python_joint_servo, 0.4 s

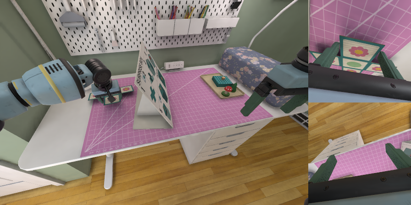R joints 123 67 -58 122 106 -115 58, 411 -331 239, 0 0 -100, 0 100 0, 110. L joints 123 27 -93 75 72 -77 65, 689 180 61, 31 7 -95, -24 97 0, 86. Torso joints 255. Base. Camera 240 -7 467, 70 -6 -71, -9 -100 0
right.servo_j([2.148, 1.175, -1.007, 2.138, 1.844, -2.009, 1.018])
right.gripper.move(0.110)
left.servo_j([2.153, 0.466, -1.624, 1.314, 1.254, -1.341, 1.134])
left.gripper.move(0.086)
torso.move(0.255)
base.move(0.000, 0.000, 0.000)

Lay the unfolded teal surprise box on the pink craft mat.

right.servo_j([2.148, 1.175, -1.007, 2.139, 1.843, -2.010, 1.018])
left.servo_j([2.157, 0.482, -1.621, 1.349, 1.257, -1.355, 1.150])
left.gripper.move(0.083)
